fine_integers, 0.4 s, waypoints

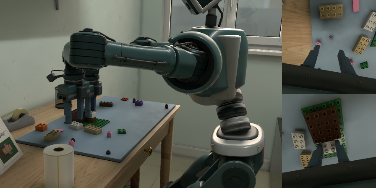R 479 22 60, 0 0 -100, 0 -100 0, 31. L 429 229 102, 0 0 -100, -17 -98 0, 48. Base. Camera -134 1160 449, 32 -92 -23, -94 -34 4
47898,2210,5954,-31382,54,-10,3060,42907,22922,10231,31267,-2752,26,4764,0,0,0

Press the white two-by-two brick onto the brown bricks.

47898,2210,4554,-31368,180,-50,41,42928,22925,10239,31272,-2623,8,4765,-8,1,0
